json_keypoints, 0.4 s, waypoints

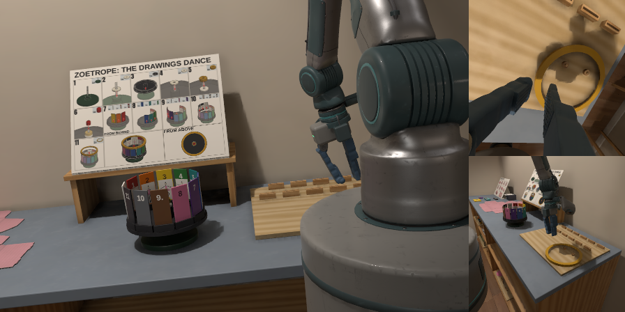R 531 -7 840, 1 -24 -97, 8 -97 24, 24. Base. Camera -696 223 1213, 97 4 -23, 1 -99 -11
{"arm": {"points": [529.9, 22.4, 956.2, 529.4, 14.5, 834.4, 532.9, -28.1, 845.1]}, "base": [0.0, 0.0, 0.000]}

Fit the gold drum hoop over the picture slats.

{"arm": {"points": [531.2, 11.9, 950.2, 531.4, 3.0, 828.6, 534.8, -39.5, 839.7]}, "base": [0.7, 0.5, 0.001]}
